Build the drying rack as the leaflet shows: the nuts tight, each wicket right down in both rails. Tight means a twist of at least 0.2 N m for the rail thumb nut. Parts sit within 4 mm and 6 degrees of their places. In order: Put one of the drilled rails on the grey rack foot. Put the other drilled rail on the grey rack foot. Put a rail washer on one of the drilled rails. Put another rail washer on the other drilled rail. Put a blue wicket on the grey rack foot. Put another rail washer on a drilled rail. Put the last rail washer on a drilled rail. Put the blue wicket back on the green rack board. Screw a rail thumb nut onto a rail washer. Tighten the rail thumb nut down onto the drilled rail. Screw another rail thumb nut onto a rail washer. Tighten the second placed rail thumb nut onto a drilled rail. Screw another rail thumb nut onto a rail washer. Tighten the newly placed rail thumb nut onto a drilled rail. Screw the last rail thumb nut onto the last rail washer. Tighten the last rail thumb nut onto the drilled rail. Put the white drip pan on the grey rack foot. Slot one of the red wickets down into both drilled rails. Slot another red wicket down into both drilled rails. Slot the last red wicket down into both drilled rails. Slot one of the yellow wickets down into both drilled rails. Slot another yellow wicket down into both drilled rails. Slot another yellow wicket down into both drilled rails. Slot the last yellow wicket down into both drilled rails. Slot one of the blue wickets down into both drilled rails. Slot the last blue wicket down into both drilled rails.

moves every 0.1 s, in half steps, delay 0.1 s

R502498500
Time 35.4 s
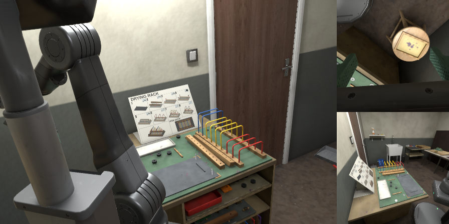C522 R373604439500600500404500529110e442510389

R518492505
R541480513
R573466521
R598454529
R614448534
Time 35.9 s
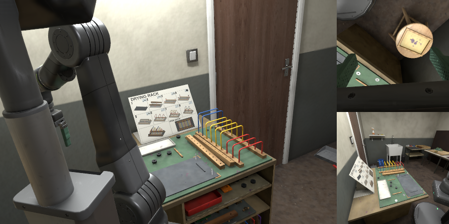C522 R382600442500600500404500529110e449508387

R618446536
R620446534
R620446532
R620444526
R619442518
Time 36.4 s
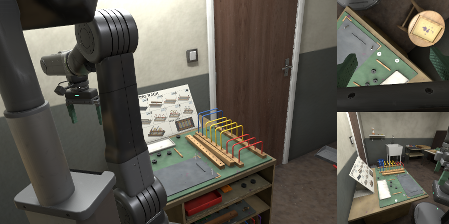C522 R417584452500600500404500529110e466506378

R620438510
R618436502
R617436494
R615434486
R614432478
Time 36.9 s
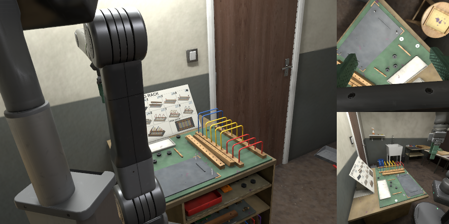C522 R446569454499600500404499529110e473507365

R614432470
R613432466500500498500
R609432463
R593444466
R568460477
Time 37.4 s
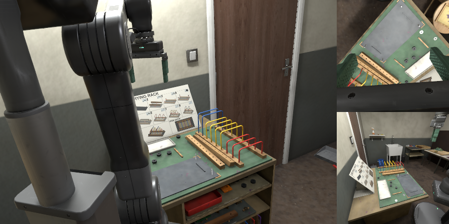C522 R477550445499600500404499529110e469509355

R539476487
R516490495
R504498500
hold
hold
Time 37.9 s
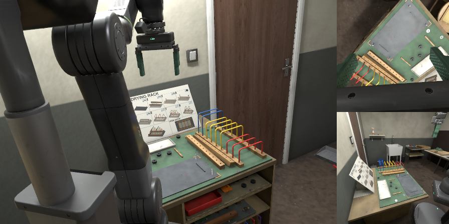C522 R486544442500600500404500529110e466509354

B500497502
B501491509
B503482517
B504473526
B505464534
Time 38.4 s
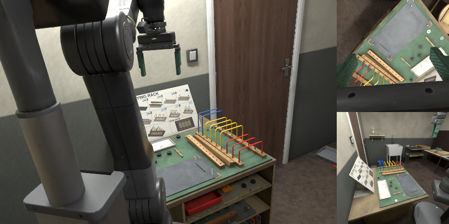C522 R488544442501600500403501525110e470509354

B506457541
B508450547
B509444553
B510440557
B511437561
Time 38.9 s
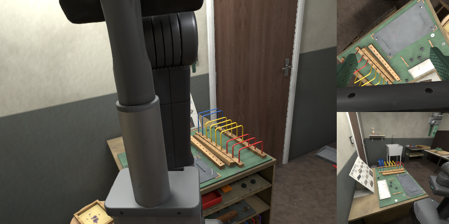C522 R502544442500600500400500507110e497509353

B512435563
B512433564
B512433564
B511435562
B511438559
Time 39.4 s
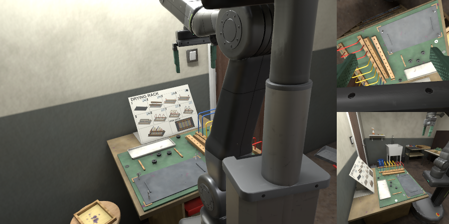C522 R517544447500600500401500485110e535509359

B510442556
B509447551
B507453545
B506460539
B505467531
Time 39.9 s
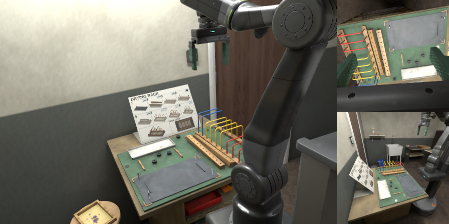C522 R530545454500600500406500465110e565509372

B503475523
B502485515
B501494507
hold
hold
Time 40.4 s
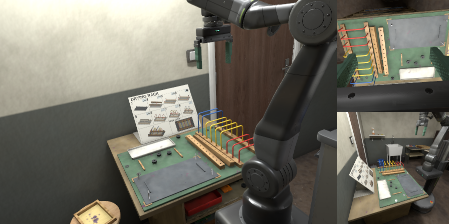C522 R534545458500600500409500458110e576509378

hold
hold
R498518526502500502500
R492538554506500502500
R488558585510500503500
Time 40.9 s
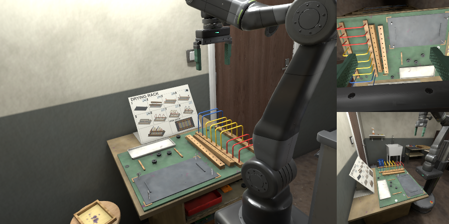C522 R534547461499600501409500458110e575509379

R485570605512500505500
R484578613514500505500
R486580613514500505500
R486578611514500507500
R487574607514500507500
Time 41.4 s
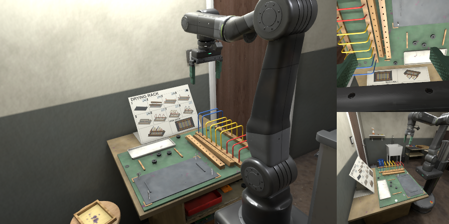C522 R530567490495599512409500458110e563506393

R490558586512502505500
R492540558510502503500
R496520528506500500500
hold
hold
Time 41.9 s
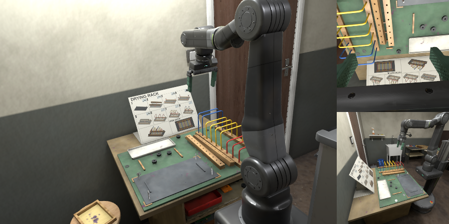C522 R527579507492598519409500459110e556507408

R500498498
hold
hold
R500526504498500500460
R497556510496500498460
R495586520496500496460
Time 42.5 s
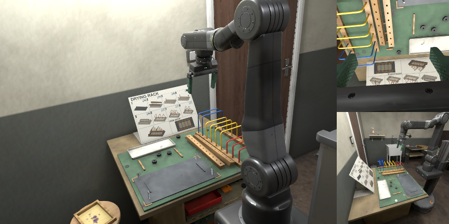C522 R527583508492598518409500459107e556507409

R495604522496500496460
R494614524494500496463
R496614524494500496500
R496616524494500496500
R497614522494500494500
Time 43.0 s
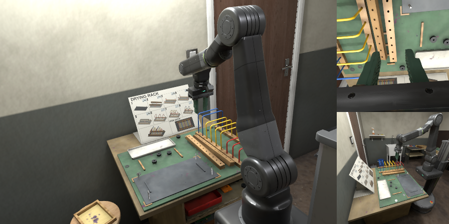C522 R526613514497599512409502459037e548511425

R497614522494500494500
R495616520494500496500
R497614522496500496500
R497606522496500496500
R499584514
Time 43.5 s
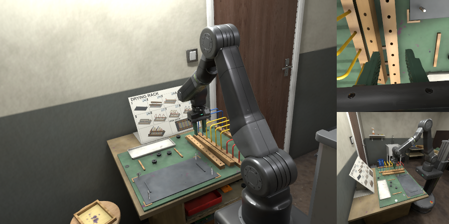C522 R525646521502600507409505458037e538523448

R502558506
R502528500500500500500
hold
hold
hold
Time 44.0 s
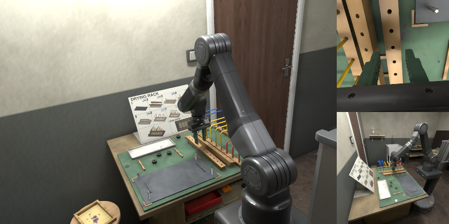C522 R525657523503600505409505458037e534530458

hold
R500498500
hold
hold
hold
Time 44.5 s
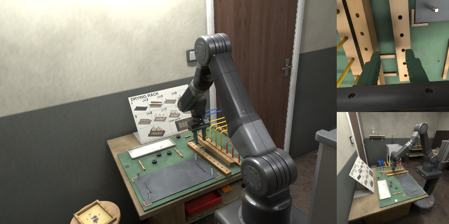C522 R525657523503600505409505458037e534530458

hold
R506494468502500494503
R513490433505498486500
R519488401505496478500
R522490387506496474500
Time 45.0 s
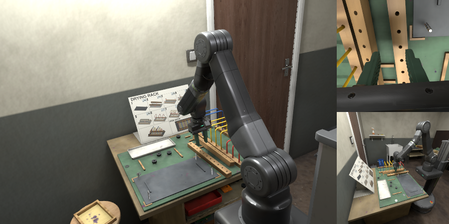C522 R526655513510599508410512458040e533527453

R522504409505498478500
R518518445505498486500
R510516477
hold
R502500498
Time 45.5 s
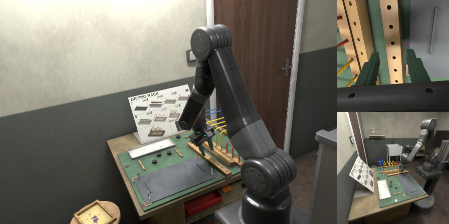C522 R531657496523597512414526457040e530522443

hold
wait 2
R494494526491500515500
R486490551484500529500
R486504553484500531500
R487520539488498525500
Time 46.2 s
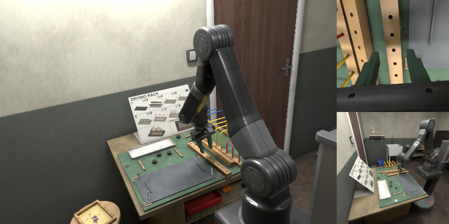C522 R529656502513599506412514455040e533523446

R493516522495500514500
hold
hold
hold
hold
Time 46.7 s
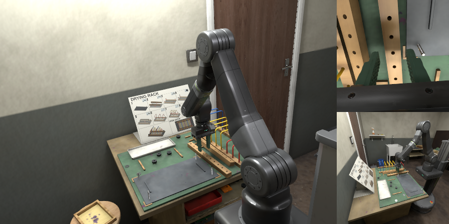C522 R527659507501600501411501455040e535526453

hold
R502498496
hold
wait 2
R511496481
R523492459
